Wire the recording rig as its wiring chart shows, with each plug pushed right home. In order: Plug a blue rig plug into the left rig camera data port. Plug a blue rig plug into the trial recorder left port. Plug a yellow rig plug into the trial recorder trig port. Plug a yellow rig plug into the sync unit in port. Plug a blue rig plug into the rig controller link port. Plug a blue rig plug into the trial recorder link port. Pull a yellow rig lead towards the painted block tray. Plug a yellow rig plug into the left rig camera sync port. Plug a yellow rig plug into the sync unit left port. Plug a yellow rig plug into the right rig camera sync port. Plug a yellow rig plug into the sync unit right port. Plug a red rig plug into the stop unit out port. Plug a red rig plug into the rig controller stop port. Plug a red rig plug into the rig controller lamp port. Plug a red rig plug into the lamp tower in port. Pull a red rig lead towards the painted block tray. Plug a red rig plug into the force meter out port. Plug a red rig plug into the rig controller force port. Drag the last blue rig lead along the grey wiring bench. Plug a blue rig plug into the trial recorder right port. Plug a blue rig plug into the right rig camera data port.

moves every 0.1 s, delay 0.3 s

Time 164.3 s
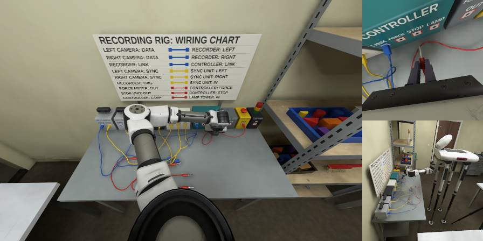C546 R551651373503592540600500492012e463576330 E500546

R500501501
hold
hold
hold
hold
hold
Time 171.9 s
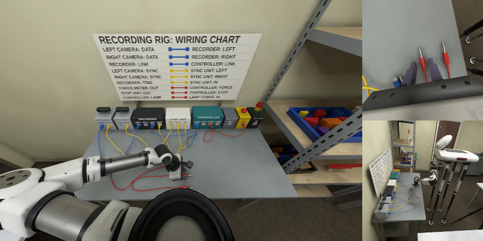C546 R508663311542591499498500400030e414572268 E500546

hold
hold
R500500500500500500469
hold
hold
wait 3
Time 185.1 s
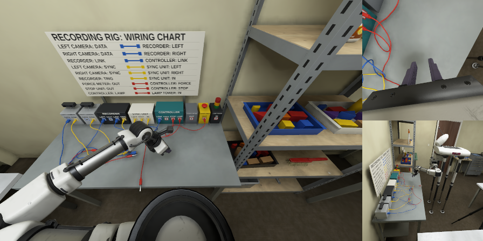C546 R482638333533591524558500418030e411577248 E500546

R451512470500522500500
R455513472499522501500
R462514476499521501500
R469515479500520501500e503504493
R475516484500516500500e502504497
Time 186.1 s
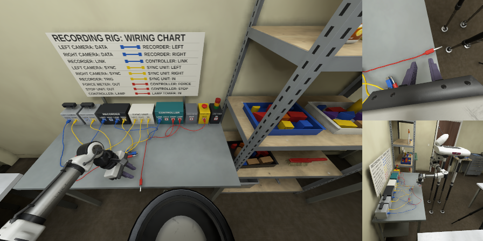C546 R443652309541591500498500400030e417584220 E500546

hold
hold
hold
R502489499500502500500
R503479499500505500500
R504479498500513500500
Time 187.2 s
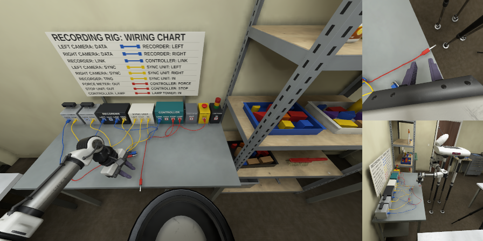C546 R444647307539591490475500403030e415581222 E500546

R509503495499532500500
R508503496499532500500e496496523
R507503496500531500500e497493521
R506504496500530500500
R505505497500527500500
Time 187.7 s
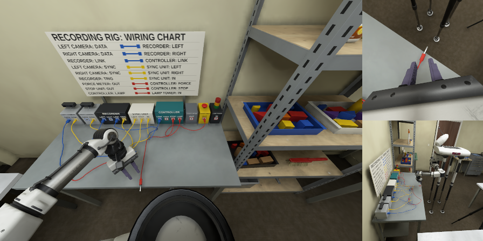C546 R448647304528591470427500432030e413579233 E500546

R504507498500523500500
R503509498500518500500
R503511499500514500500
R502512499500508500500
R501512500
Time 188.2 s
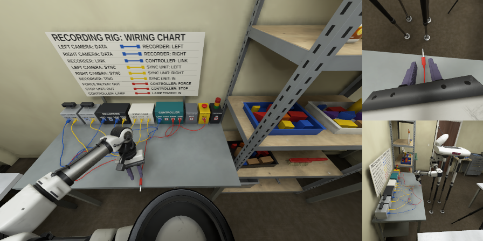C546 R450650303511591461404500474030e412578242 E500546

R500507500
R500503500500500500500
hold
hold
hold
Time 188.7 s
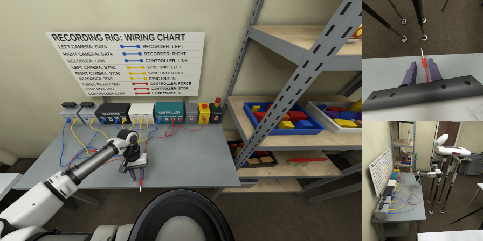C546 R451654302507591460401500484030e412581245 E500546

R500508500
R500516500
R500521500e501509505
R500519500499500500500e500505505
R499516500e500505503
R499512500e501506503
R500507500e501505502
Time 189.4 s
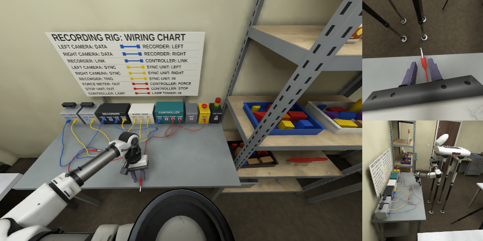C546 R451660302507591460401500484030e412583246 E500546

hold
hold
hold
hold
R500499500500500501470
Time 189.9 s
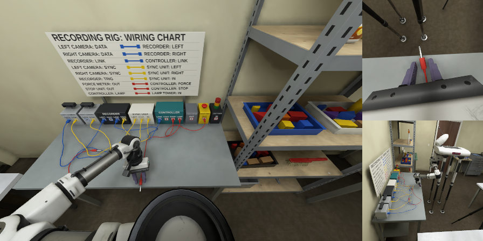C546 R451665302507591459401500484030e412586247 E500546

hold
R500500500
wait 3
R501496501
R503487502
R509478506500497499500
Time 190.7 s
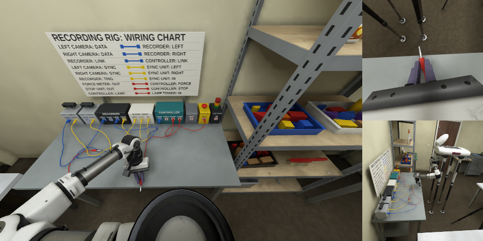C546 R451665302506591459401499484012e412585247 E500546

R517474512500490499500
R525475518500483500500
R530479521500476500500
R533483523500472500500e500503513
R534486524500470499500e501503514
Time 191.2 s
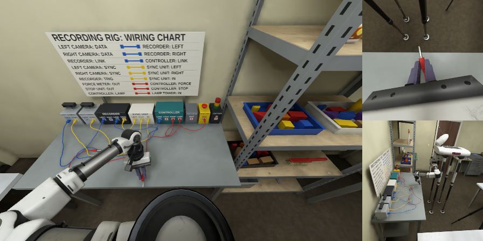C546 R456656306510591460403500475012e412583249 E500546

R535488526501470499500e502504515
R536490527501470500500e502506515
R537492528500471500500e503506519
R539493529500471500500e503506520
R540493530501471499500e505503523
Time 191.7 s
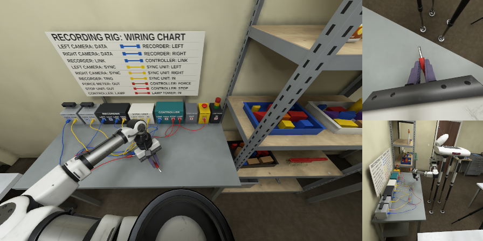C546 R473648318528591470427500432012e412584257 E500546

R541494530501472500500
R542495531501472500500
R543497532501472500500
R543497532501472499500e510501532
R542498532500473499500e513498536
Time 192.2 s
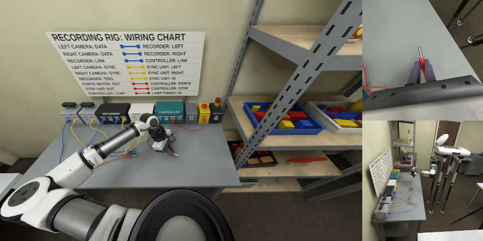C546 R493644333539591487469500405012e414586268 E500546

R542498532500473500500e515497538
R542499532501472500500e519497540
R542500531501472500500e522497541
R541501531501472500500
R540502531501472500500
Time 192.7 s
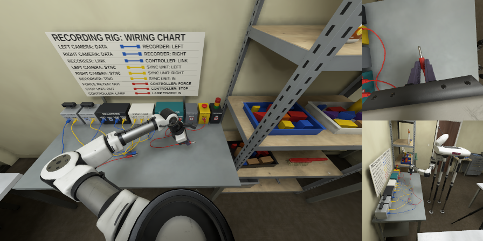C546 R515643349540591506517499402012e420587286 E500546

R539503530501471500500
R537504529500471500500
R536504528500470500500
R534505527500470500500e542503536
R532505525501470500500
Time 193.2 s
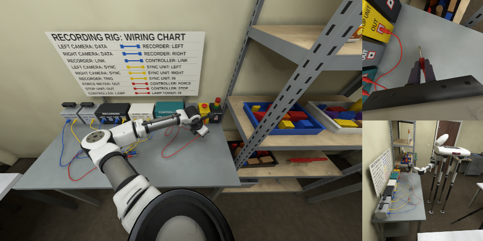C546 R536644364532591525562500422012e434586308 E500546

R529506523501470500500
R527507522500470500500
R524508521500472500500
R522508520500476500500e542503518
R519508519500481500500
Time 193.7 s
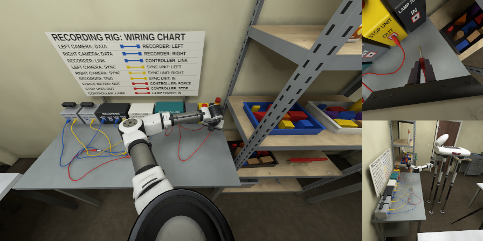C546 R553647377515591538593499464012e456589325 E500546

R515508519501486501500
R510509517501492500500
R506507514500497500500
R502504510
R501502504500500500500
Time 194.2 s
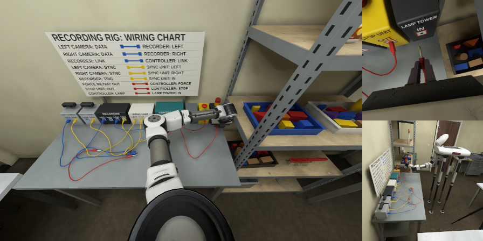C546 R562652388500591541600500498012e476592334 E500546

hold
hold
hold
hold
hold
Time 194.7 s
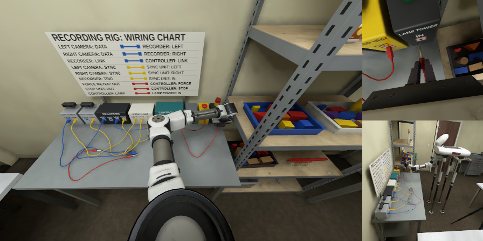C546 R563653391500591540600500500012e479593334 E500546

hold
R503500502
R505499504501499500500
R506499506
R504500507
R503500506
R502500505501500500500
R501500504
R500500504
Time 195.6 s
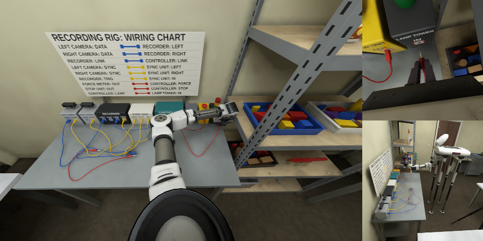C546 R565653393499591541600500501012e482593335 E500546

R499500506
R499500508
R500500509
R501500509e505497502
R501500509e505496502
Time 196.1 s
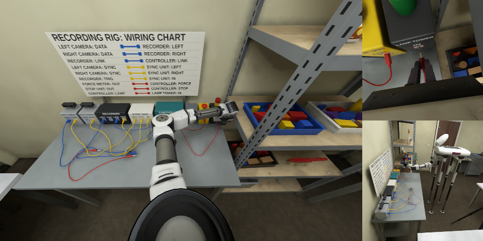C546 R566653395499591542600500501012e483593335 E500546

R501500511
R501500511
R501501512
R501501513
R501501514
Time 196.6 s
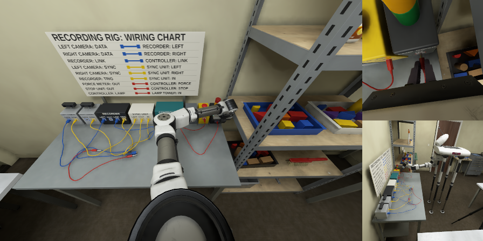C546 R566653399499591541600501501012e485592336 E500546

hold
hold
R501500504501500499500
R501500501
hold
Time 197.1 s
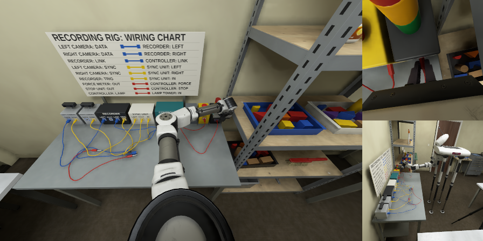C546 R566653403499591541600501501012e487592337 E500546

hold
hold
R501500501501500499522
hold
hold
R500501501500500500500
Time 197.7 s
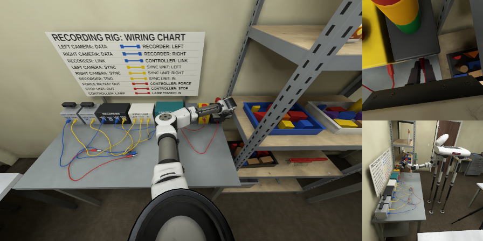C546 R566653402499591541600500501012e486592336 E500546

hold
hold
R500494497
R499485494
R496475487500503500500e487486500
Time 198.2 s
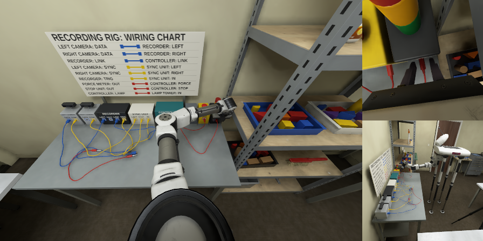C546 R566653403500591542600500501034e486593336 E500546

R491471479500507500500e478484498
R483473471500511501500e465485493
R474478464500515500500
R467485461499518500500
R463489460499518500500
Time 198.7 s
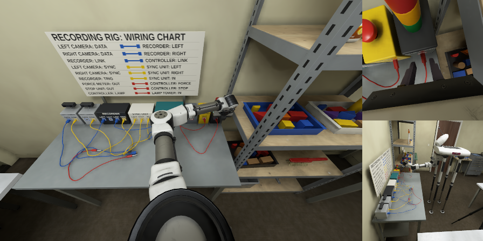C546 R564645397502591542600500497034e481588336 E500546

R461491462499516501500e447496472
R461493464499515501500e451494470
R464493468499513501500e455495469
R468494472499511500500e462496470
R473494477499508500500e471497474
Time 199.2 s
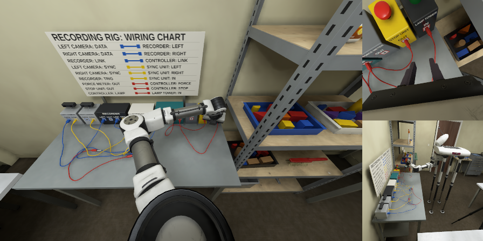C546 R548637378513591540595500469034e455586325 E500546

R478494481500505500500
R484494485
R489496490
R494498494
R497499497
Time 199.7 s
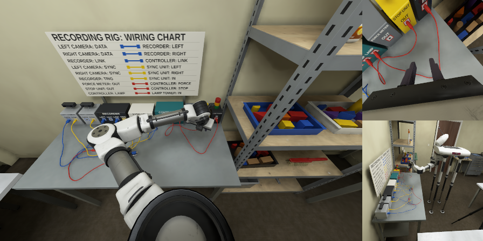C546 R533633365519591536588500453034e437584311 E500546

hold
hold
hold
hold
B500502500
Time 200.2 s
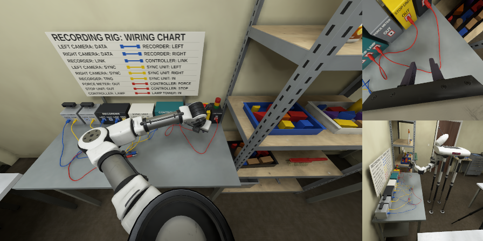C546 R529632362519591536588500453034e434584308 E500546

B501505500
B502511500
B504517500
B505524500
B505529500
B506533500
B507536500
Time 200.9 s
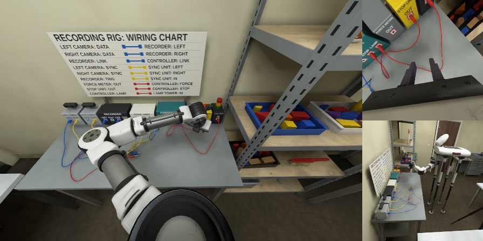C546 R529632362519591536588500453034e434584308 E500546

B508539500
B508542501
B508544501
R500500500 B508545500
B508545500
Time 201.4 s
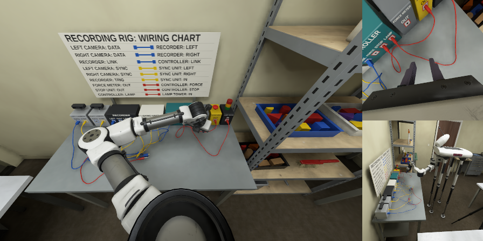C546 R529632362519591536588500453034e434583308 E500546

B508543500
B508541500
B508539500
B507536500
B506531500
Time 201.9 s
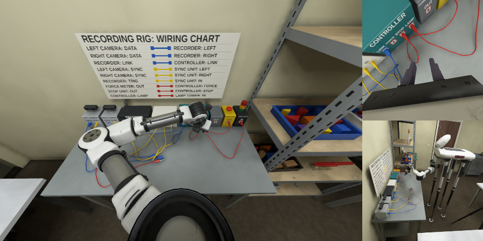C546 R530632362519591536588500453034e434584308 E500546

B505526500
B504521500
B503516500
B502510500
hold
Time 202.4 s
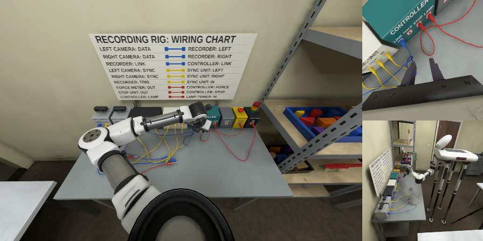C546 R530632362519591536588500453034e434584308 E500546

hold
hold
Re499491500
hold
R500500500
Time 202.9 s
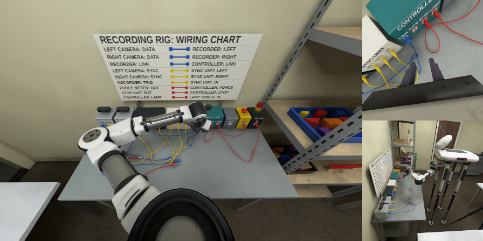C546 R530632362519591536588500453034e434584308 E500546

R501500500e501453501
Re503437501
Re506445500
Re507461499
R498500499500501500490e505468497
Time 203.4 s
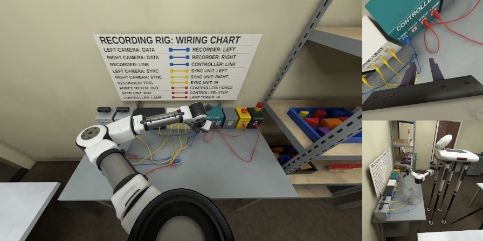C546 R530632362520591536588500453034e434576308 E500546

R489502493e494488489
R478504485500502500500e482500478
R467507477499504500500e473502465
R459508472498506501500e469500455
R453508468498509502500e468498445
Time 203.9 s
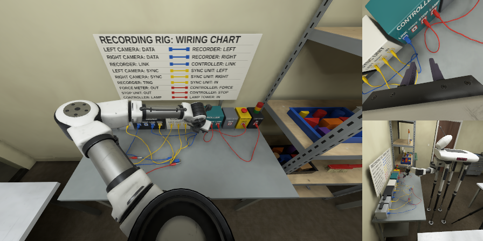C546 R528632361519591536588500453034e435556306 E500546

R449507465497512502500e472493438
R448508463497513502500
R448508463497513503500
R448508463497513503500
R448508464497514503500e493496435
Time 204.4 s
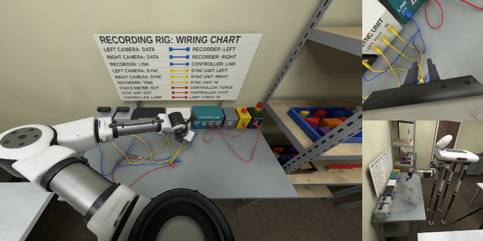C546 R507636346522592531581500442024e420555282 E500546

R448509464497514503500e498497437
R448510463497514503500e502499440
R448510463497514504500
R448510464497515504500
R449512463497515504500e510503455
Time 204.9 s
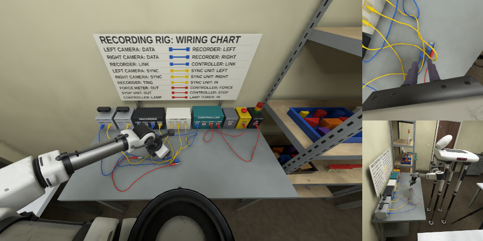C546 R481639328525594522565500424024e414554247 E500546

R449514464497516504500e510502459
R451515465498518505500e511497469
R455517467498518505500e511484483
R461517472498518505500e508480494
R467517477498516504500e505482501
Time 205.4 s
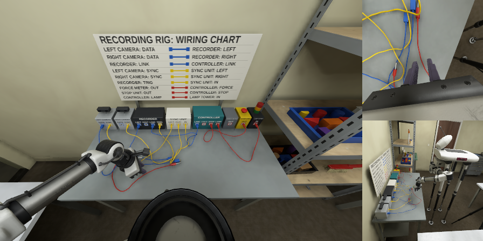C546 R454645309523597511544500410024e418555221 E500546

R474518482499512503500e502488504
R480517486499508503500e501494503
R488515492
R494512496
hold
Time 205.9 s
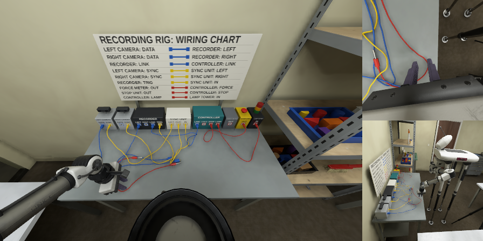C546 R436654295519598503517500401024e422548217 E500546

hold
hold
hold
hold
hold
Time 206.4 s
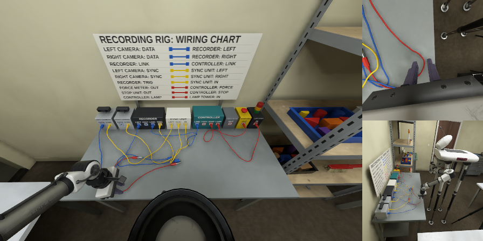C546 R432659293517599502513500401024e421550217 E500546

R500501500
R499507499
R499512498500501500500e497515495
R499514498e496517497
R499513499
R499511500
R500508500
R500504500
